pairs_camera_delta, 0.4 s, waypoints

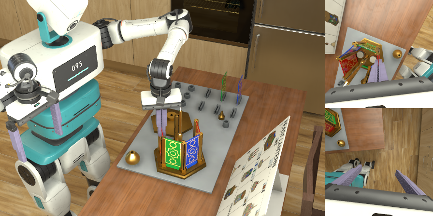R -353 103 1234, 1 79 61, -57 50 -65, 128. L -3 83 1484, 1 79 61, -99 9 -10, 2. Base. Camera 1997, -1 -79 -61

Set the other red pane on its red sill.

R: position x=+0 y=+0 z=+1 | L: position x=+0 y=+6 z=+5 rotation rx=+0.1 ry=+0.0 rz=+0.0 grip=+1 | base forward=+0 left=+0 turn_left=+0.0
